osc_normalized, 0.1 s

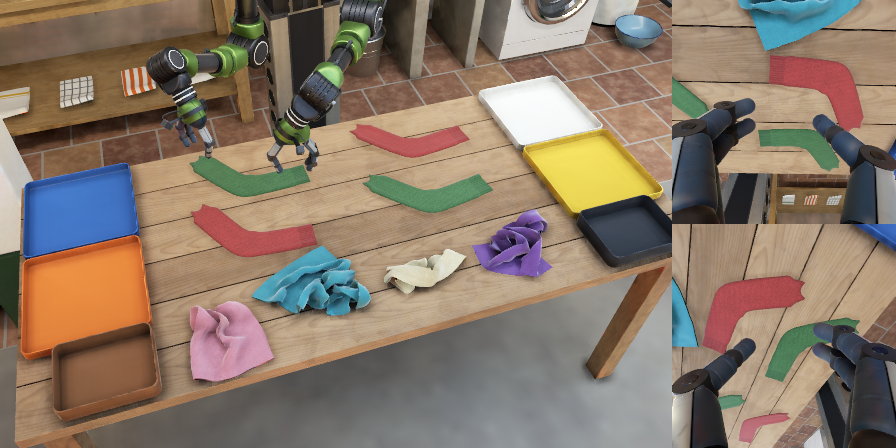R 352 -489 277, 0 0 -100, -93 -38 0, 59, tips 0 -38 145, 12 37 146, -12 37 146. L 533 -283 279, 0 0 -100, -19 -98 0, 59, tips 0 39 145, 12 -37 146, -12 -37 146. Base. Camera 1682 -679 1393, -61 27 -74, 41 91 0

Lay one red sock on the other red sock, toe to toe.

[-0.001, 0.001, -0.073, 0.000, 0.000, 0.000, 0.06, 0.000, 0.000, 0.000, 0.000, 0.000, 0.000, 0.000, 0.000, 0.000, 0.000, 0.001, -0.077, 0.000, 0.000, 0.000, 0.06, 0.000, 0.000, 0.000, 0.000, 0.000, 0.000, 0.000, 0.000, 0.000, 0.000, 0.000, 0.000]
